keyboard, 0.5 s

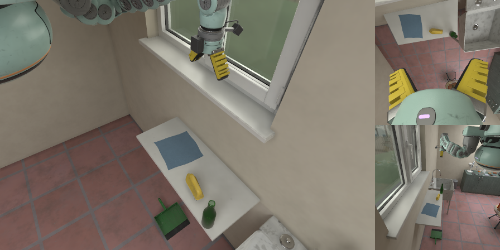R 66 334 561, 0 100 0, 59 0 -81, 87. Camera 1961, 1 71 70, 100 -2 0

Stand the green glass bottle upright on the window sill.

> d26 f31 s22 k1 e7 l3
